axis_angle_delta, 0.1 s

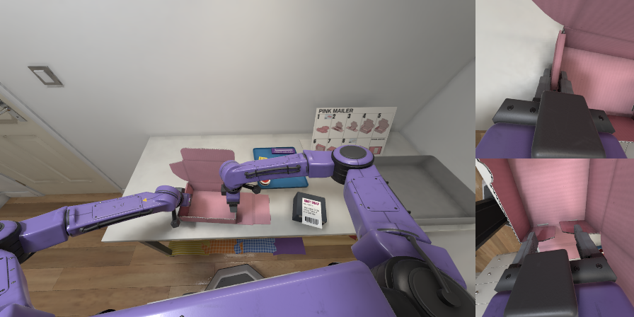R 418 -43 85, 1 0 -100, 99 -16 1, 74. L 479 170 40, 40 -9 -91, -22 -98 0, 20. Base. Head -9 50. Camera 125 -12 727, 63 -10 -77, -16 -99 0

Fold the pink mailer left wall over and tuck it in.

right position: 0.1 -0.1 0.3; rotation: 0.29 0.92 -0.26 0.2; gripper: 7.4
left position: 0.5 -0.1 -0.3; rotation: 0.36 -0.93 -0.07 7.0; gripper: 1.9
